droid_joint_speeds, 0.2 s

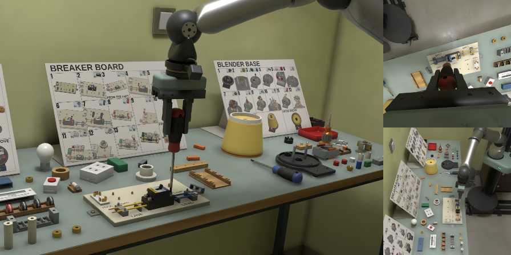R joints 13 54 35 68 -31 66 -98, 689 59 198, 1 -1 -100, 87 50 0, 33. Torso joints 587. Camera 601 1122 500, 5 -96 -27, -99 -7 9

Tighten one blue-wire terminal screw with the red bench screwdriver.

[0.00, 0.01, 0.00, 0.01, 0.00, -0.02, 0.00, 1.00, -0.001]
